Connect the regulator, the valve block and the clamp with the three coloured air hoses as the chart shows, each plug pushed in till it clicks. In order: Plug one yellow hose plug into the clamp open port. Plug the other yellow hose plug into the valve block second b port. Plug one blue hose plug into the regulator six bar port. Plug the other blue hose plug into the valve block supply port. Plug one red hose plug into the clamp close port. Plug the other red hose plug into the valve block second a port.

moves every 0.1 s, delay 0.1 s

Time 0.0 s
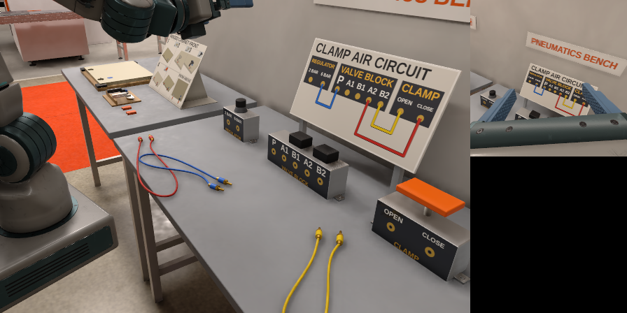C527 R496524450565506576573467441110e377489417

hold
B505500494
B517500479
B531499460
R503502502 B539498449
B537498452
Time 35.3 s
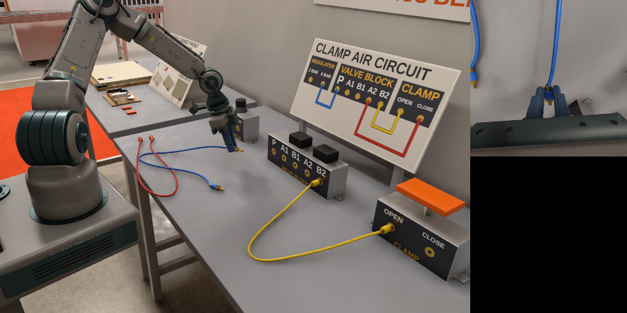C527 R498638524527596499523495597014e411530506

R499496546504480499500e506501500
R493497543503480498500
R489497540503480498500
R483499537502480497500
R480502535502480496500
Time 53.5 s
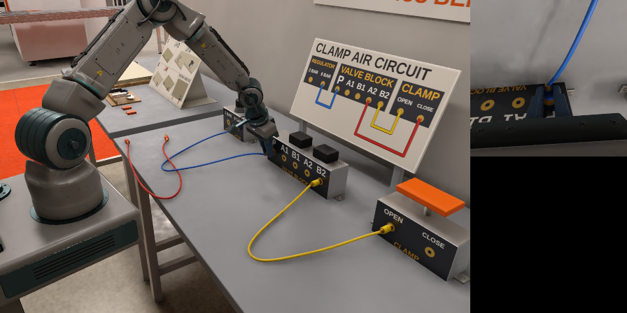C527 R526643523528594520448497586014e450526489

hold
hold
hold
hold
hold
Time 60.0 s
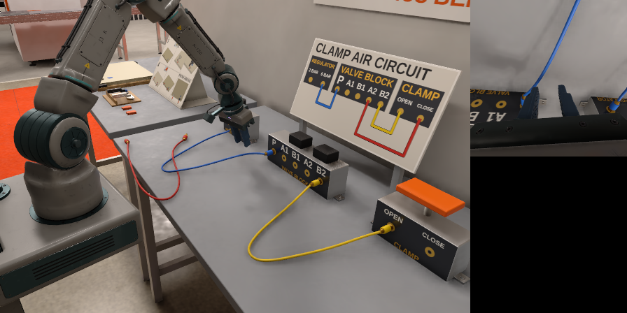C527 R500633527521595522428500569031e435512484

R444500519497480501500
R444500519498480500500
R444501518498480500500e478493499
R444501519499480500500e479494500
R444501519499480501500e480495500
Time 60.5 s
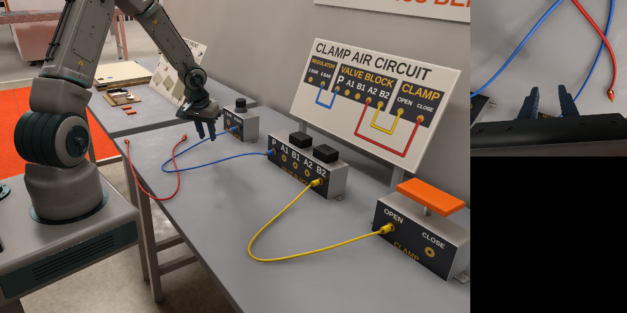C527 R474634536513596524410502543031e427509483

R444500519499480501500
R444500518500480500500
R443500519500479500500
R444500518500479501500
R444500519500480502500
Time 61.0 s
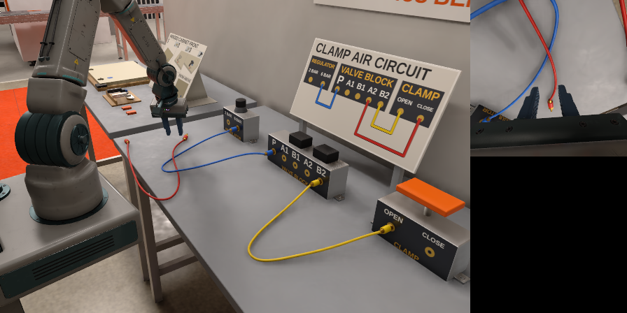C527 R442634547503596526400502504031e415507483

R444501518501480502500
R444501518501480502500
R446502518501480501500
R449505517502481501500
R456507514502483501500
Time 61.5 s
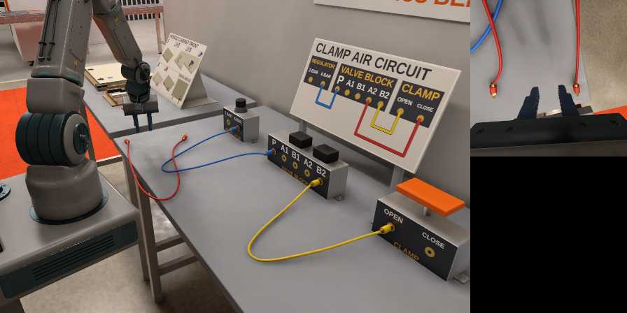C527 R413635557491596527405500469031e410509487

R466508510502487501500e495508510
R477507507502491501500e496507508
R485506504501494501500
R493504502
hold
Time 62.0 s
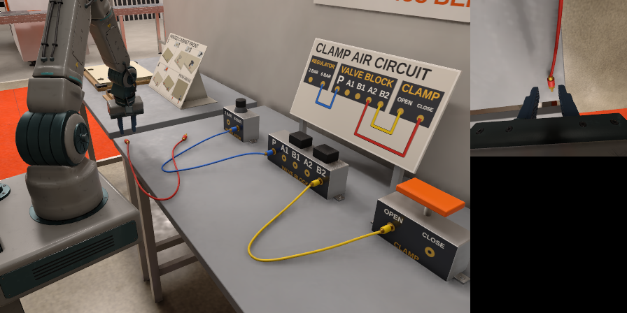C527 R402638560486595527411500455031e408511490

hold
hold
R499504501501499500500
R497510503
R495518505
R493523508501500500500
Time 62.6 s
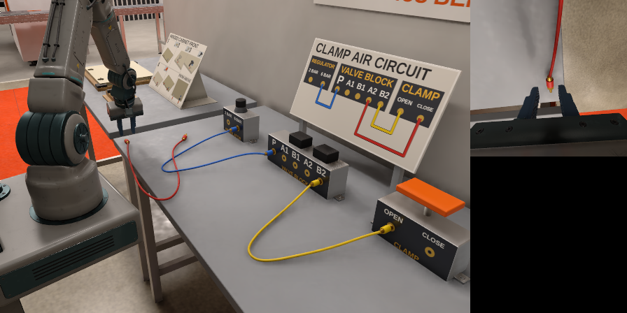C527 R402640561485595528411500454031e409513492

R494523508
R496520506
R498514504
R499509502
hold
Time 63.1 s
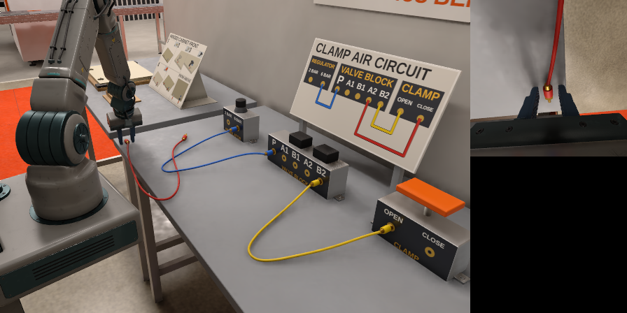C527 R399651564485595529411500455031e410521500

R500501500
hold
R500500500500500500469
hold
hold
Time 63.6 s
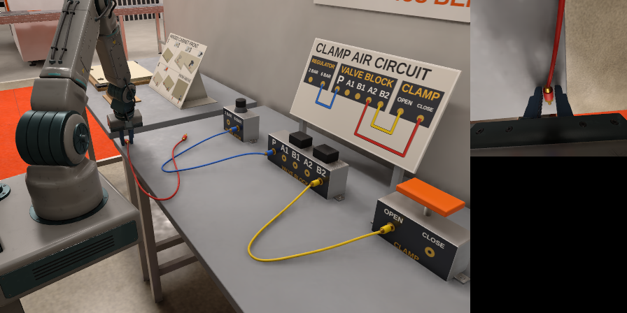C527 R399651564485595529411500455015e410521500

hold
hold
hold
R500494500
R502488499
R509482494500501500500
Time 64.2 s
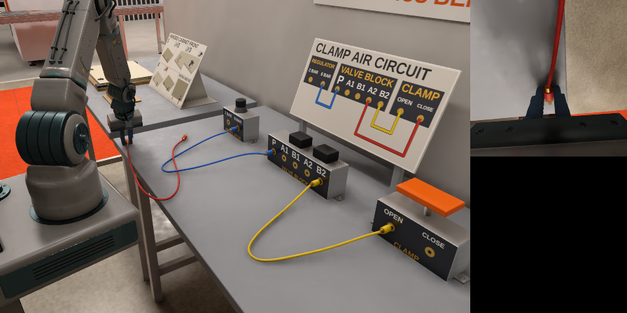C527 R399650565485595529411500455015e409520498

R518480488499503500500
R530482481499506499500
R540487474498508499500
R546490470498509499500
R549492468498509498500
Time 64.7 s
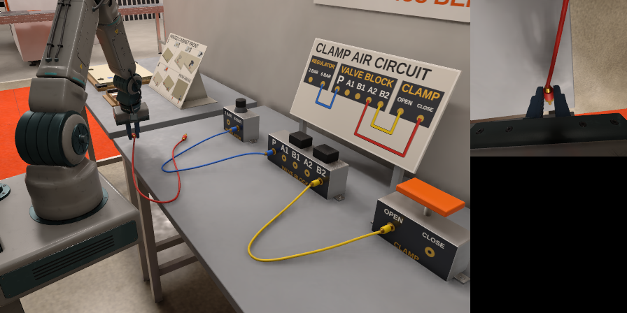C527 R412642555489595528407500463015e416511489

R549494467498509498500
R549495467498510498500
R549497467498510497500
R549498467498509497500
R549498466499509497500
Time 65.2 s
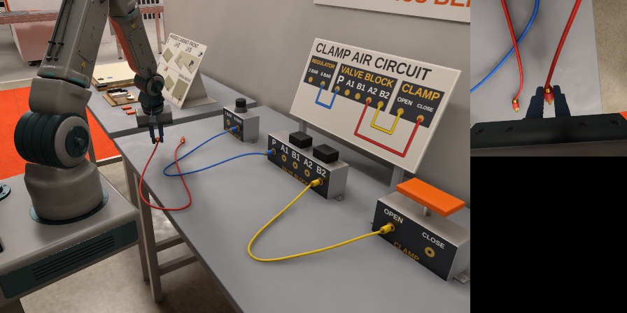C527 R435639540497596527403503477015e424507481

R550498466499510497500e516494485
R548499465499510497500
R547499466498510497500
R548499465499510497500
R548500465499510497500
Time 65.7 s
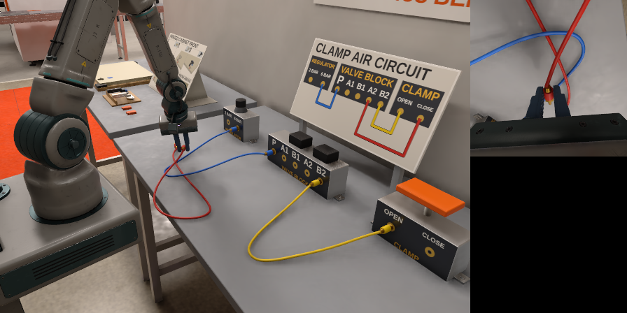C527 R462638521507597525400508496015e436504471

R548500464499510497500
R547500464499510497500
R546499463499510497500
R546499463499510498500
R546499463499510498500
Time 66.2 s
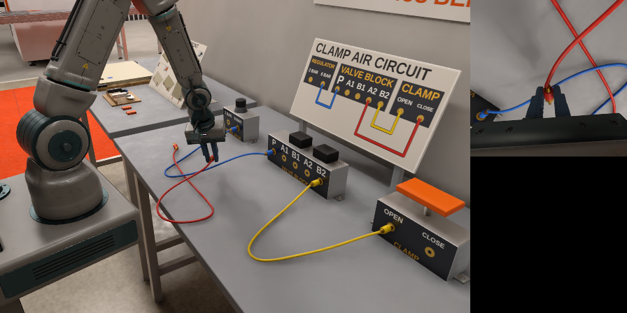C527 R487638502516596521402513513015e446504461

R545500462499510498500
R544500461499510498500
R544499461499510498500e517505487
R544499460499510498500e517506486
R543499460500510498500e518507485
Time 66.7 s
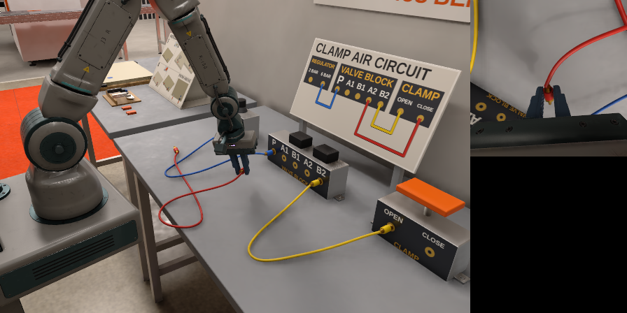C527 R510638481522596517406516531015e455506453

R543499459501510499500e519508483
R542499460501510499500
R542500459501510499500
R541499458501510498500
R541499458502509498500
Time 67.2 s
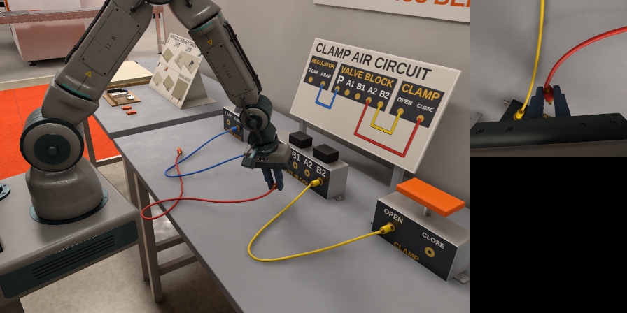C527 R529638462526596514413517546015e463509446

R541499458502509498500
R540500458502510498500
R540500457503510498500
R539500457503509498500
R539501456503509498500e518518479
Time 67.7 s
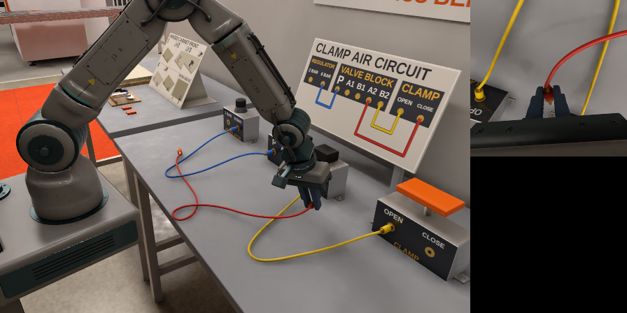C527 R552638438532594513424517562015e475518432

R539502457504510497500e518520479
R539502457504510497500
R539504456504509497500
R538506456503509496500
R538507458503509496500
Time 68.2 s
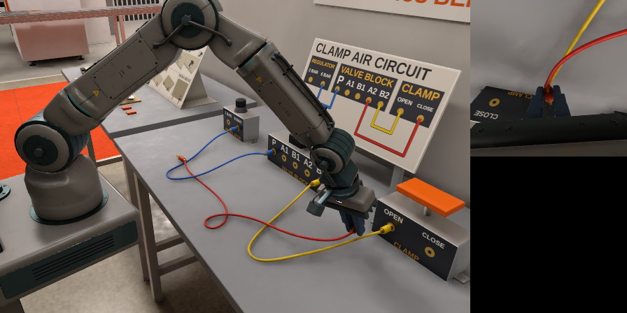C527 R571639415538592514436515575015e484530420

R537507462504509497500
R534508471503508497500
R529509480502506497500
R521507491501504498500
R514505496501503499500
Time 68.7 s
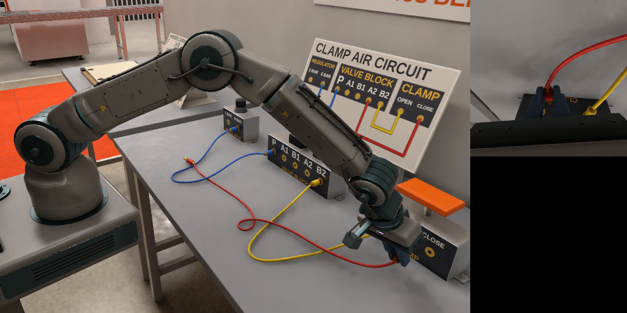C527 R588643399544589513447514584015e491544413

R507503500
R502501500500500499500
hold
hold
hold
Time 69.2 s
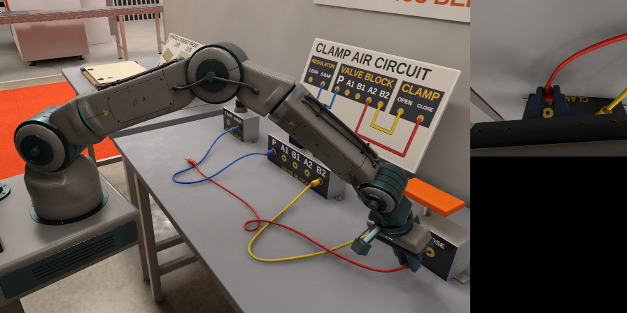C527 R590645398545588513449514585015e492546413

R503498501
R506497501
R509496503500501500500
R512495504
R512496505
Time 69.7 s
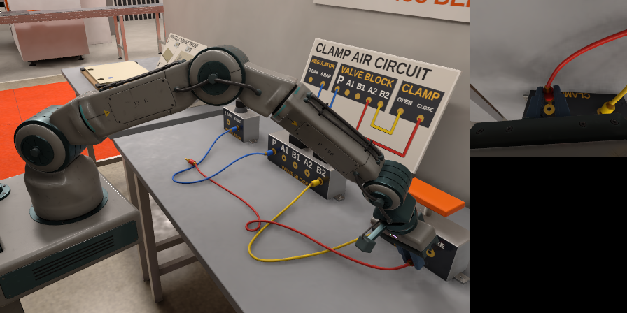C527 R594643399545588512450514585015e493548415

R510498505
R509499505501500499500
R508500506
R508499507
R510499509
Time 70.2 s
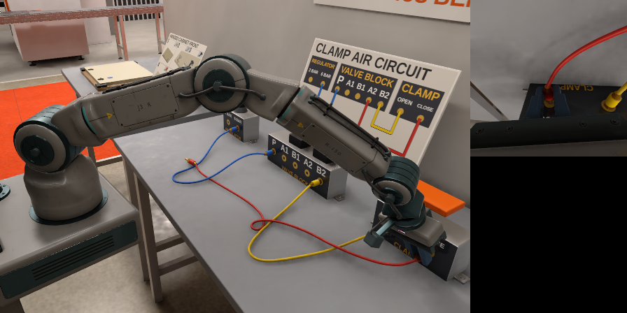C527 R597643401545588513450513586015e495551416

R510499509
R511499510
R513499513
R515499515500499498500
R516499516
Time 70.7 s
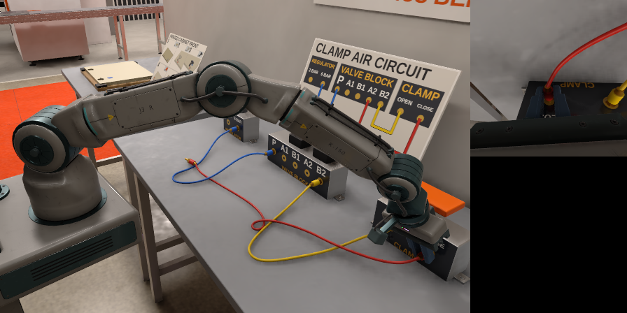C527 R599643402544589512450513586015e496555417

R514498515
R515498515
R514498514
R508499509
R503500503
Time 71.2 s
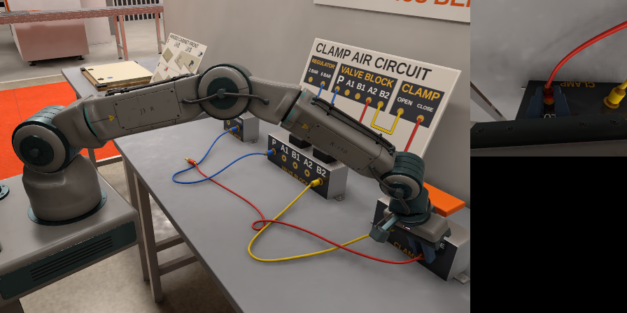C527 R599643402543590511450513586015e496556418

R500500501
R499499500
R499499500
R499499500
R499499500
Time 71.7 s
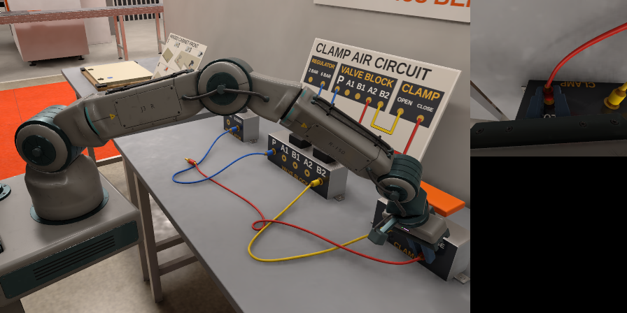C527 R599643402545588512450514586015e496553417

R498499500
R498499499501500500500
hold
hold
R499499500 B500500500
hold
